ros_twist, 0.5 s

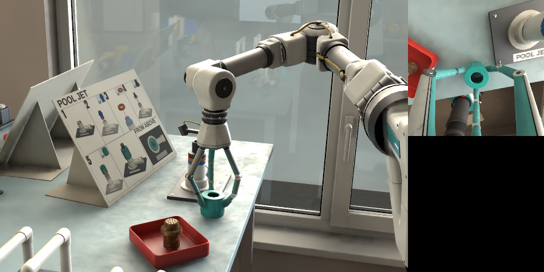R 447 -315 40, 0 0 -100, -76 -66 0, 49, tips 0 -30 198, 27 17 199, -27 17 199. Base. Camera 334 989 638, 10 -94 -31, -99 -11 2

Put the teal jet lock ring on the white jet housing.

twist: {linear: {x: 0.002, y: -0.001, z: 0.080}, angular: {x: 0.00, y: 0.00, z: 0.52}}
gripper: {position: 0.034}
thumb: {thumb_x: 0.000, thumb_y: 0.000, thumb_z: 0.000}
index: {index_x: 0.000, index_y: 0.000, index_z: 0.000}
middle: {middle_x: 0.000, middle_y: 0.000, middle_z: 0.000}
cmd_vel: {linear: {x: 0.000, y: 0.000}, angular: {z: 0.000}}
